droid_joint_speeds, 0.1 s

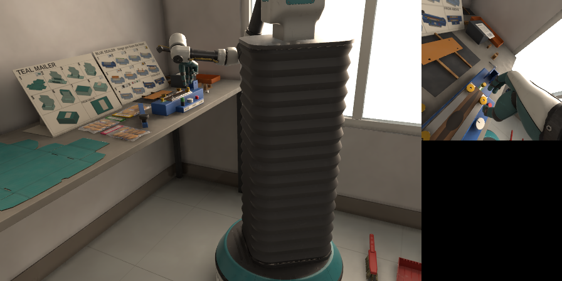R joints 5 19 93 -16 -112 107, 337 -449 896, 0 0 -100, -43 -90 0, 38, tips 15 20 124, 23 73 126, 6 73 125, -10 40 66, -22 40 59. Torso joints 459. Base. Camera 397 1229 1277, -9 -92 -38, -99 12 -5

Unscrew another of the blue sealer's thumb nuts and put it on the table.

[-0.03, -0.04, -0.11, -0.02, 0.13, 0.05, 0.61, 0.000, 0.000, 0.000, 0.000, 0.000, 0.000, 0.000, 0.000, 0.000, 0.000, 0.000, 0.000, 0.000, 0.000, 0.000, 0.000, 0.000, 0.000, 0.00]
